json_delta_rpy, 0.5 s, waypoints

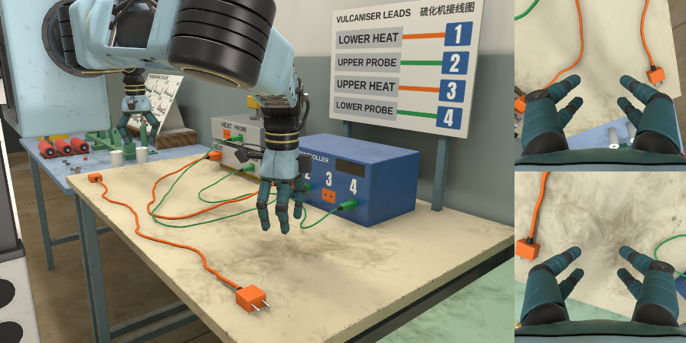R 343 -322 85, 1 0 -100, 86 51 1, 51, tips 18 -33 131, 19 33 131, -19 34 131, -19 -34 131. L 326 341 135, 1 0 -100, -86 51 -1, 53, tips 18 34 131, 19 -35 131, -19 -34 131, -19 34 131. Base. Camera -110 -878 375, 56 78 -27, 81 -59 -1

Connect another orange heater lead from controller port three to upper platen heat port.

{"right": {"position": {"x": -129.5, "y": -76.3, "z": -25.8}, "rotation": {"roll": -0.1, "pitch": 0.2, "yaw": -29.5}, "grip": 0.46, "thumb": {"thumb_x": 0.0, "thumb_y": -0.2, "thumb_z": 0.0}, "index": {"index_x": 0.0, "index_y": 0.9, "index_z": 0.0}, "middle": {"middle_x": 0.0, "middle_y": 0.4, "middle_z": 0.0}, "ring": {"ring_x": 0.0, "ring_y": -0.9, "ring_z": 0.0}}, "left": {"position": {"x": -117.9, "y": 69.7, "z": -59.6}, "rotation": {"roll": -0.1, "pitch": 0.0, "yaw": 31.5}, "thumb": {"thumb_x": 0.0, "thumb_y": 0.2, "thumb_z": 0.0}, "index": {"index_x": 0.0, "index_y": -0.4, "index_z": 0.0}, "middle": {"middle_x": 0.0, "middle_y": -0.4, "middle_z": 0.0}, "ring": {"ring_x": 0.0, "ring_y": 0.4, "ring_z": 0.0}}, "base": {"forward": 0.1, "left": 0.0, "turn_left": 0.0}}
